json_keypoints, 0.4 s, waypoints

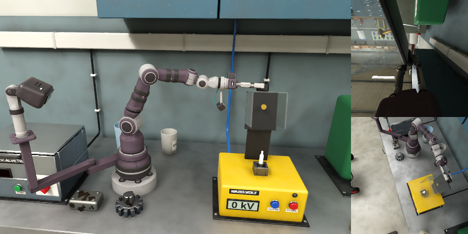R 269 347 1290, 71 70 -4, -68 68 -28, 14. Camera 804 -436 1534, -73 58 -37, 62 78 0
{"arm": {"points": [183.5, 262.7, 1294.3, 280.6, 335.2, 1294.7, 257.8, 358.0, 1285.2]}}

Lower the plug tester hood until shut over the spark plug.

{"arm": {"points": [220.2, 225.7, 1298.3, 312.3, 303.1, 1293.1, 297.9, 317.6, 1294.4]}}
